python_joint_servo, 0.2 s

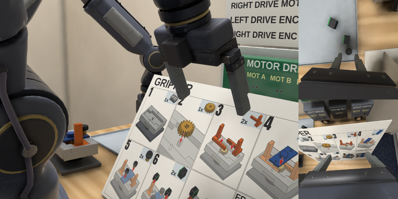R joints -4 -14 3 130 -30 45 22, 352 -241 272, 42 0 -91, -1 -100 0, 110. L joints -17 51 -6 89 -20 46 16, 517 98 71, 0 0 -100, -20 -98 0, 39. Torso joints 532. Base. Camera -29 -571 379, 61 76 -22, 79 -62 1
right.servo_j([-0.074, -0.253, 0.060, 2.269, -0.524, 0.777, 0.376])
right.gripper.move(0.110)
left.servo_j([-0.291, 0.892, -0.110, 1.546, -0.355, 0.811, 0.275])
left.gripper.move(0.039)
torso.move(0.532)
base.move(0.000, 0.000, 0.000)

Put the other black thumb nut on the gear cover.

left.servo_j([-0.289, 0.911, -0.110, 1.537, -0.357, 0.800, 0.276])
